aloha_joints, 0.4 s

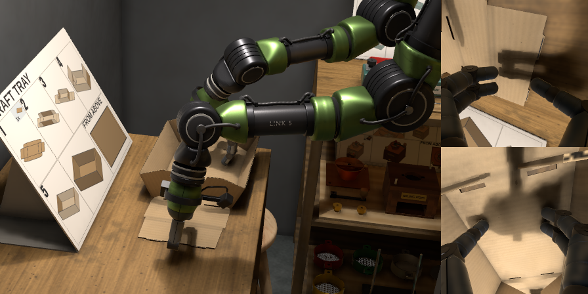R joints -30 11 76 -27 -56 -127, 534 7 840, 0 8 -100, -98 20 2, 73, tips 0 -46 146, 12 44 147, -12 44 146. L joints 12 12 76 -17 -76 -100, 552 302 840, 11 -37 -92, 7 93 -36, 40, tips 0 29 129, 12 -28 131, -12 -28 131. Torso joints 743. Camera 404 1418 1642, 6 -87 -48, -99 -10 6
[0.217, 0.205, 1.318, -0.292, -1.332, -1.747, 0.31, 0.000, 0.029, 0.129, 0.012, -0.028, 0.131, -0.012, -0.028, 0.131, -0.526, 0.186, 1.320, -0.469, -0.980, -2.224, 0.58, 0.000, -0.046, 0.146, 0.012, 0.044, 0.147, -0.012, 0.044, 0.146, 0.743]

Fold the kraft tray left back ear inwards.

[0.214, 0.209, 1.309, -0.298, -1.326, -1.740, 0.31, 0.000, 0.029, 0.130, 0.012, -0.028, 0.130, -0.012, -0.028, 0.131, -0.528, 0.179, 1.294, -0.491, -0.940, -2.191, 0.58, 0.000, -0.048, 0.145, 0.012, 0.039, 0.148, -0.012, 0.045, 0.146, 0.742]
